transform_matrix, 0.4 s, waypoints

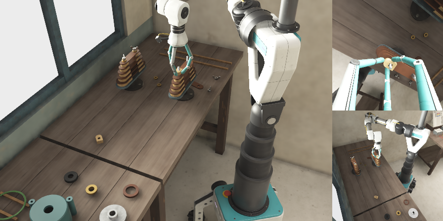R 279 -338 167, 0 0 -100, -57 -82 0, 26, tips 0 -18 198, 17 10 199, -17 9 199. Base. Camera 546 1008 1051, -12 -77 -63, -98 17 -3
matrix: 0.822 -0.569 0.004 0.279 -0.569 -0.822 -0.001 -0.338 0.004 -0.002 -1.000 0.167; gripper: 0.026; thumb: 0.000 -0.018 0.198; index: 0.017 0.010 0.199; middle: -0.017 0.009 0.199
base: 0.000 0.000 0.000

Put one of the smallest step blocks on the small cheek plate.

matrix: 0.822 -0.570 0.005 0.279 -0.570 -0.822 0.000 -0.338 0.005 -0.003 -1.000 0.156; gripper: 0.023
